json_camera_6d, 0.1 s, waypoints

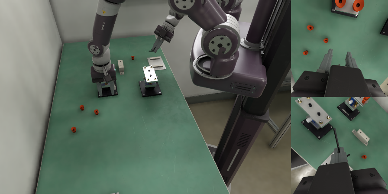R 49 -257 1159, -52 82 23, -83 -55 10, 4. L -167 -24 916, 0 73 68, 98 -13 14, 40. Base. Camera 1554, -1 -73 -68
{"right": {"position": [0.049, -0.257, 1.159], "rotation": [-0.203, 0.138, -0.969, -0.831, -0.548, 0.096], "gripper": 0.004}, "left": {"position": [-0.167, -0.024, 0.916], "rotation": [-0.188, -0.670, 0.718, 0.982, -0.129, 0.136], "gripper": 0.040}, "base": [0.000, 0.000, 0.000]}

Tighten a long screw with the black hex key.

{"right": {"position": [0.040, -0.252, 1.133], "rotation": [-0.314, -0.038, -0.949, -0.814, -0.504, 0.289], "gripper": 0.000}, "left": {"position": [-0.168, -0.024, 0.916], "rotation": [-0.190, -0.665, 0.722, 0.982, -0.131, 0.137], "gripper": 0.040}, "base": [0.000, 0.000, 0.000]}
